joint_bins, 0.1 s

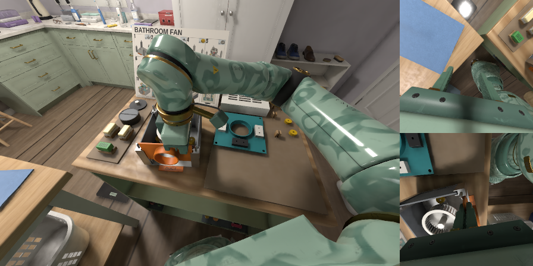R joints 95 18 -72 118 -141 137 157, 387 -38 964, 0 -1 -100, -94 35 0, 3. L joints 148 78 -109 113 164 -141 92, 399 401 1072, 0 0 -100, 0 -100 0, 60. Torso joints 238. Base. Head -17 50. Camera 184 -22 1267, 61 -19 -77, -29 -96 0

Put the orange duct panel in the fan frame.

127 128 127 129 127 127 129 0 128 128 128 128 128 128 128 139 128 128 128 128 128 128
